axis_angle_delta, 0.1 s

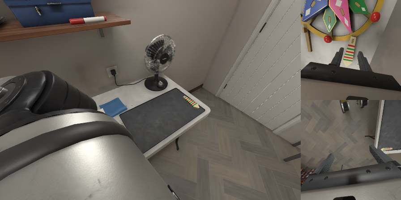R 385 -120 1201, 0 0 -100, 0 100 0, 110. L -16 726 820, 0 0 -100, 20 98 0, 44. Base. Head 49 46. Camera 93 61 1335, 46 52 -72, 75 -66 0

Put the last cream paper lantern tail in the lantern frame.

left position: 0.0 0.0 0.0; rotation: -0.59 0.76 0.25 0.1
base: 0.9 0.0 -1.0
head: -0.1 0.0
